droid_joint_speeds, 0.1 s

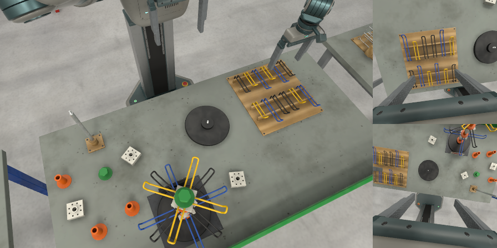R joints 121 24 -83 111 -56 97 -89, 439 -49 444, 0 0 -100, 0 -100 0, 128. L joints 94 69 -90 117 -85 91 48, 503 392 201, -1 -5 -100, 1 -100 5, 128. Torso joints 725. Base. Camera 975 -267 944, -43 20 -88, 40 92 1

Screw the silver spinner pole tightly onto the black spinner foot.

[0.00, 0.00, 0.00, 0.00, 0.00, 0.00, 0.00, 0.00, 0.02, -0.05, -0.02, 0.01, -0.11, 0.09, 0.03, 0.00, 0.000, 0.000, 0.000, 0.00]
